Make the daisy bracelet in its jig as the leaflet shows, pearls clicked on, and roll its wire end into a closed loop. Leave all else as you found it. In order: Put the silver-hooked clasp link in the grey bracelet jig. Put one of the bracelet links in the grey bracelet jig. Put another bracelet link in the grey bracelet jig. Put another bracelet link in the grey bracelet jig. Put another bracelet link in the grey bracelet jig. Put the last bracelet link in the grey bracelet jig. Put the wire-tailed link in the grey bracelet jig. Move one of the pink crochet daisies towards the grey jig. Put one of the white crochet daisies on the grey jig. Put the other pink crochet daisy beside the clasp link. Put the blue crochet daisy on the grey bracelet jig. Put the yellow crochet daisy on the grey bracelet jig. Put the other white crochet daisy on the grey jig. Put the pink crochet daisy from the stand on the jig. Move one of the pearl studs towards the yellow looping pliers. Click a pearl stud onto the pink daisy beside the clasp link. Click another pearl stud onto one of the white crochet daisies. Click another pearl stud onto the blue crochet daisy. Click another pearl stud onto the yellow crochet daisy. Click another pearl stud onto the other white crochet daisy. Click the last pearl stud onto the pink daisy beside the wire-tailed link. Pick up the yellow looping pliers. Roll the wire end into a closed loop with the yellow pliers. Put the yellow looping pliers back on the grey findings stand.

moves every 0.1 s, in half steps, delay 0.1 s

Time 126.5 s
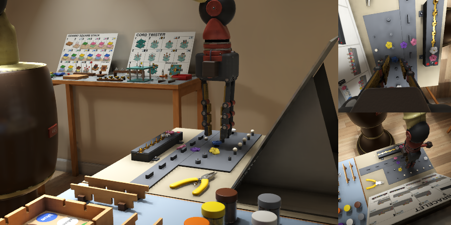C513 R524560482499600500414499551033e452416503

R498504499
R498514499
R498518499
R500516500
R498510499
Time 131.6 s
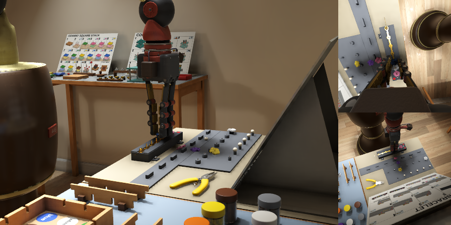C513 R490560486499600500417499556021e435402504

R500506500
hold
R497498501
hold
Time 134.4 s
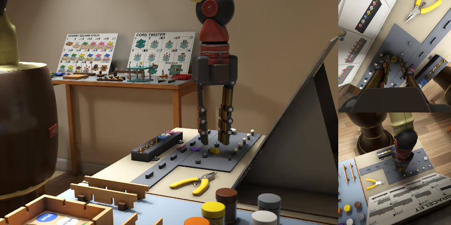C513 R520560469499600500402499480032e450417496

hold
hold
hold
hold
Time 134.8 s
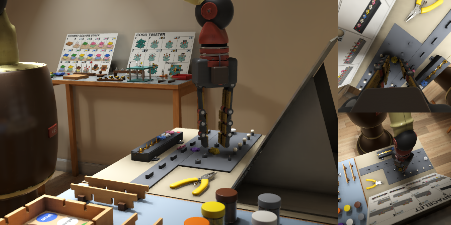C513 R520562469499600499402499480032e451418495

hold
R497498501
R497498503
hold
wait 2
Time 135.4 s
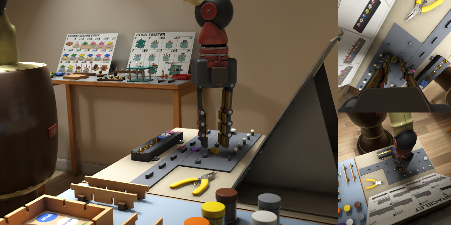C513 R520562469499600499402499480032e451418496

R499504502
R500512500
R498516499
R498514499
R497510501
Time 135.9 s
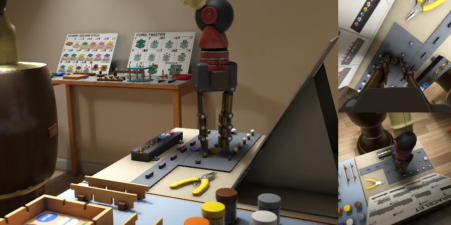C513 R520564469499600499402499480032e452419495

R497504501
hold
R497498501500498500485
hold
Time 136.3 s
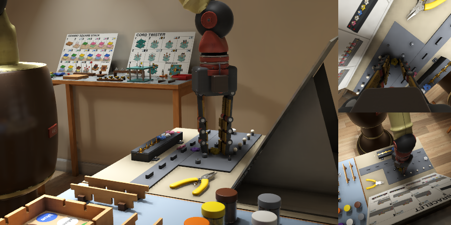C513 R520566469499600499402499480032e452421495

R497498501500500500500
hold
R497496501
hold
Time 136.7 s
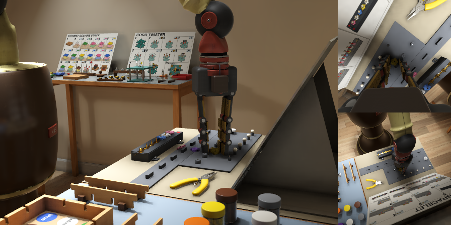C513 R520566469499600499402499480025e452421495

hold
hold
R499496502500500500494
R502496501
R505496497
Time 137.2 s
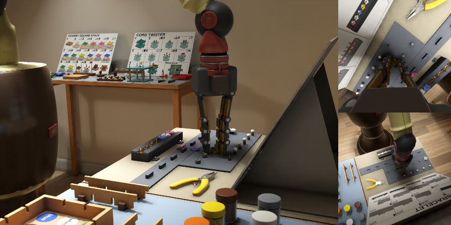C513 R520566469499600499402499480021e452421495

R506496495
R508496494
R508496496
R505498497500500500514
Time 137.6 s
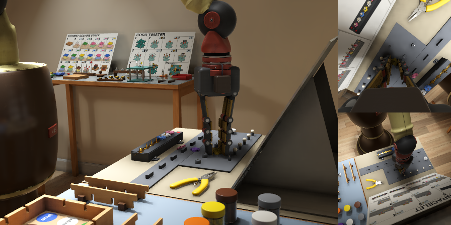C513 R522566468499600500402499480021e453422494

R500498500500500500510
hold
hold
hold
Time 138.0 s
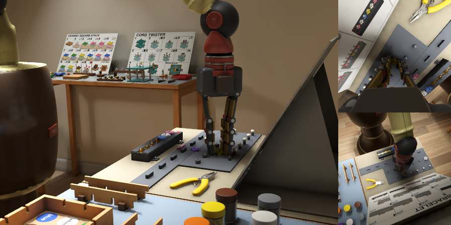C513 R522566467499600500402499480021e453422494

hold
hold
hold
hold
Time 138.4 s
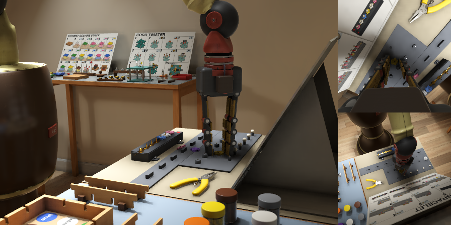C513 R522566467499600500402499480031e453422494

hold
hold
R499498502500500500469
hold
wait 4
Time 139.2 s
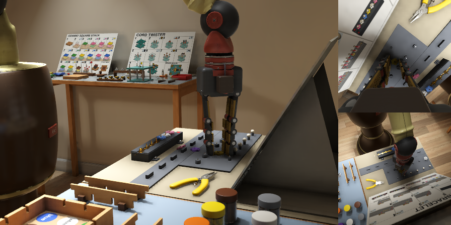C513 R523566467499600500402499480025e453422494

R497498501
hold
R497496501
R497482501
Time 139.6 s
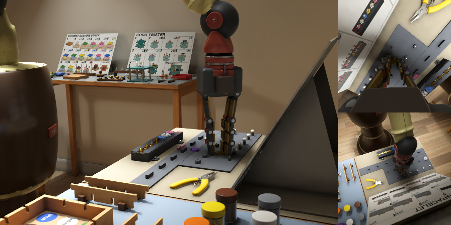C513 R523566467499600500402499480021e453422494

R495466503498502499500
R484454505498510499500
R463454509500520500500
R434460515500538500500
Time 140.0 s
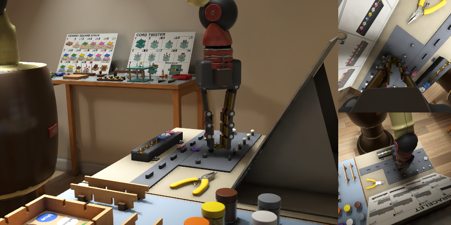C513 R521562468499600499402499482021e451418495

R412468520500554500500
R397482526502564501500
R395492528502564501500
R399502527501560503500
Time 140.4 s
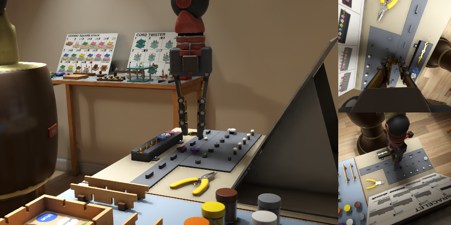C513 R506555472500600499401500517021e441407498

R413506523499552502500
R436506517499538502500
R461504511499524502500
R482504505501512503500
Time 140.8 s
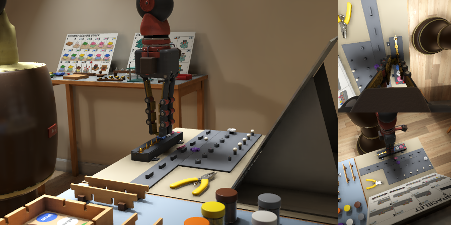C513 R488557477500600500414500552021e433401500

R493504502
R498502499
R498500499
hold
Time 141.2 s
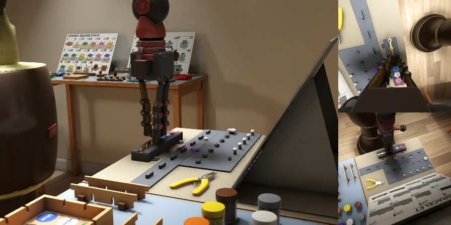C513 R486558478498600500417499556021e433401500

hold
hold
R501498504
R502498507
R503498511
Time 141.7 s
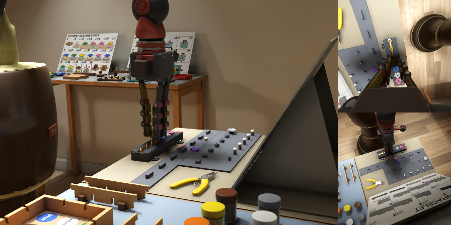C513 R486558478499600500417499556021e433401500

R503498511
R501500509
hold
R497500501
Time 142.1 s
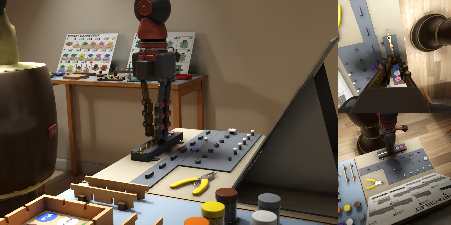C513 R487559480499600500417499556021e434402501

R498502499
R498506499
R500506500
R499508502
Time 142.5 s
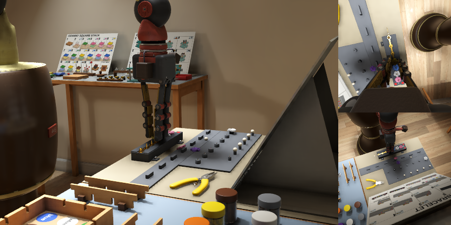C513 R487560480499600500417499556021e434402501

R499506502
R497504501
hold
hold
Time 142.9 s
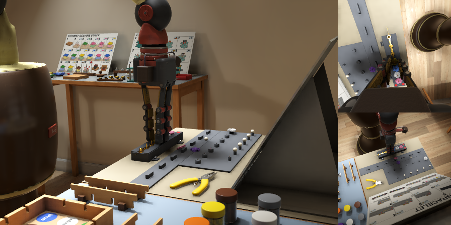C513 R488562480499600500417499556021e435404500

hold
R497500501500500500514
R497500501500500500507
hold
hold
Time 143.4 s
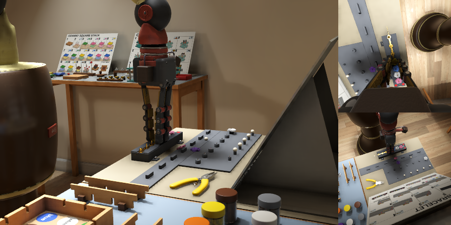C513 R488562480499600500417499556021e435404500

hold
hold
R498494499
R498484499
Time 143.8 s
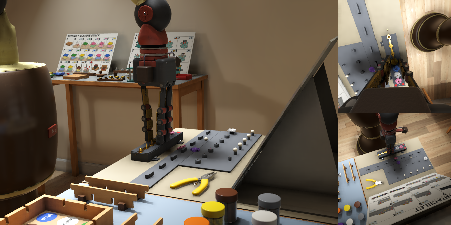C513 R488562480499600500417499556028e435404500

R502472501500500500503
R512470508500498500500
R529476520500496500500
R554484536500494500500
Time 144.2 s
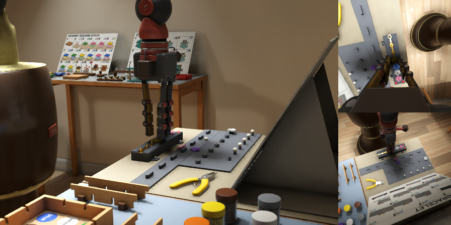C513 R489558480499600500417499556028e434401501

R572488550500492500500
R582492558500490500500
R582496559501488498500
R581498557501488498500
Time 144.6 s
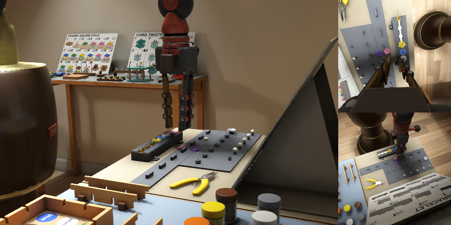C513 R503556489498600500414499551031e440404507

R581496555501490498500
R584496554501490498500
R586498554501490498500
R580504553501490498500
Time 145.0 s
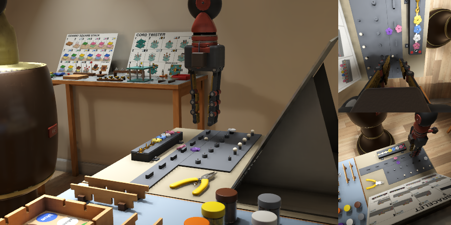C513 R518556499498600500411499545031e449410513

R569508547501492498500
R549506532501494498500
R528502517501496498500
R511502506
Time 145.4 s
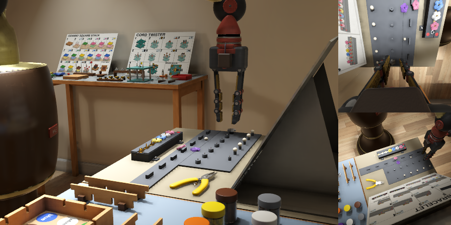C513 R535558510498600499408499539031e457418518

R502506501
R499508497
hold
hold
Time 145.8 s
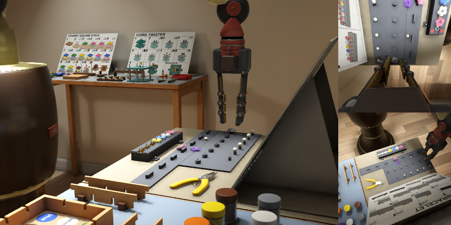C513 R537559511499600499407499538031e458420518

hold
hold
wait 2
R497498497
R497498495
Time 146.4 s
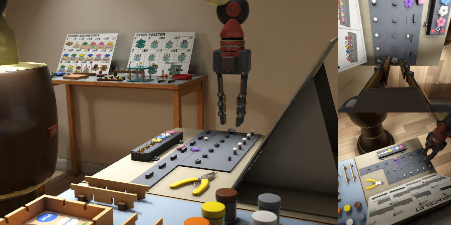C513 R537560510499600499407499538031e458420518

hold
hold
R498498499
R499504497
R499514497
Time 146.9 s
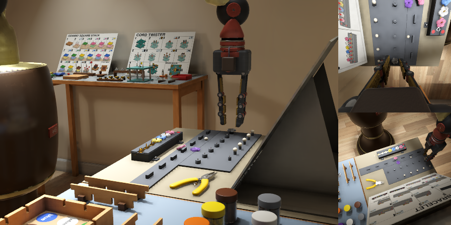C513 R537560510499600499408499538031e458420518

R497518497
R496518499
R496512499
R496506499
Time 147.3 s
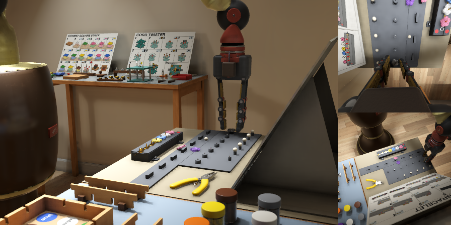C513 R537564510499600499407499538031e460422518

R499500497
R499498497500500500469
hold
hold
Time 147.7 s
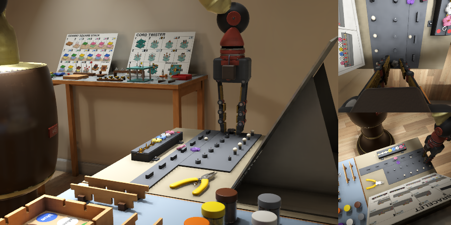C513 R537565510499600499407499538031e460423517

hold
hold
hold
hold
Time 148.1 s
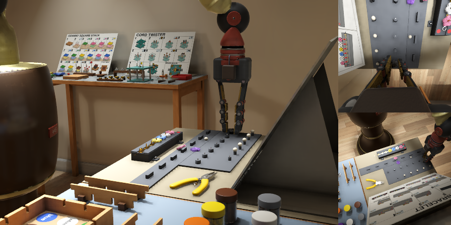C513 R537565510499600499408499538021e460423518

hold
R496494499
R496482499
R495468496
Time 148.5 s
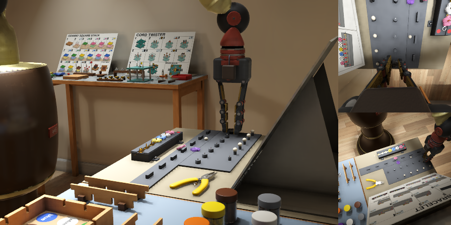C513 R537565510499600499407499538021e460423518

R487462489
R471466478502502501500
R449470461502506501500
R431474447500508500500
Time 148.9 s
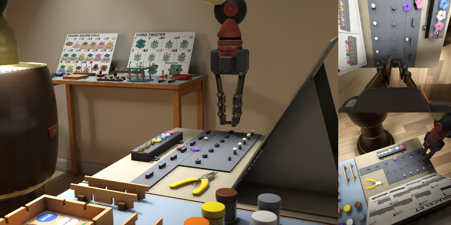C513 R534559508499600500408499538021e457418517

R419482439500510500500
R417490438500510500500
R418498441499508502500
R422498442499508502500
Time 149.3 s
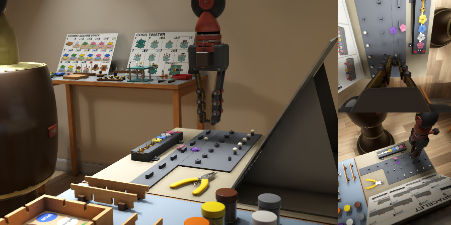C513 R519555496500600500410500544021e447409511

R420500441499508502500
R420498441499510502500
R418496442499510502500
R422494442497508501500
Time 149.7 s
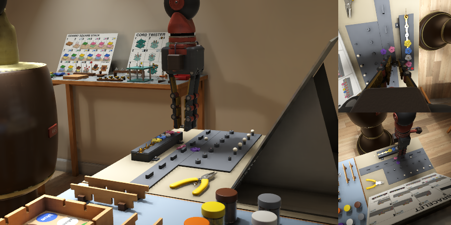C513 R502556485499600501413499550021e439404504

R425502445497508501500
R434506450500508500500
R451506463
R469502478499502502500
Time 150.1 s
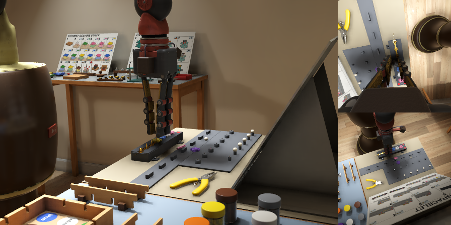C513 R489556475499600500416499554021e432401498

R484502491
R494504498
hold
R497500501
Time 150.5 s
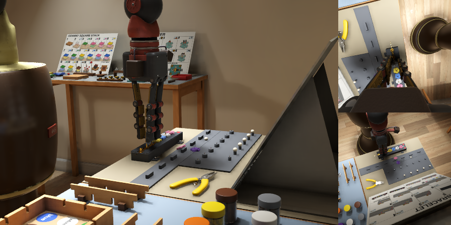C513 R483558470499600500417499556021e431401496

hold
R497498501
hold
hold
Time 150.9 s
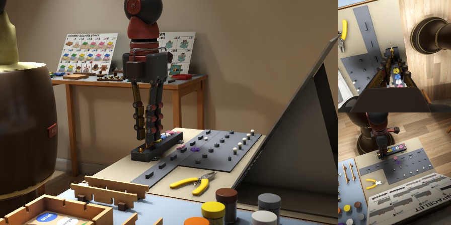C513 R483558470499600500417499556021e431401496

hold
hold
R499496504
hold
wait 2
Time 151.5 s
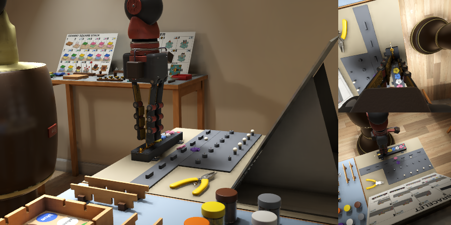C513 R483558470499600500417499556021e431401496

R499498504
R502498507
R505498510
R507498511
R503498509
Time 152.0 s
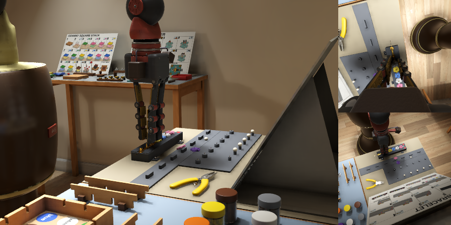C513 R484558472499600500417499556021e431402497

R500498506
R499500504
R497502501
R497504501
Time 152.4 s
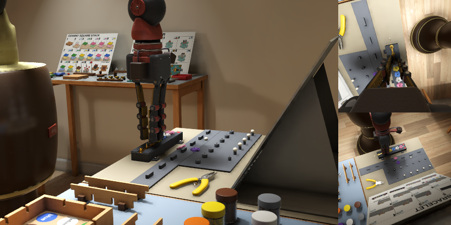C513 R485559473499600500417499556021e432402497

R498506499
R498508499
R497510501
R497496501
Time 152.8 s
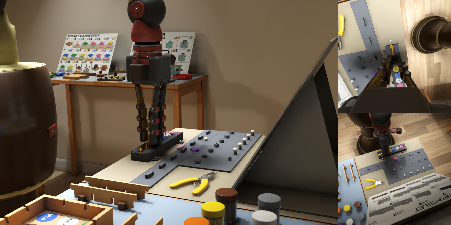C513 R485560473499600500417499556021e433403497

hold
R500498500
hold
hold
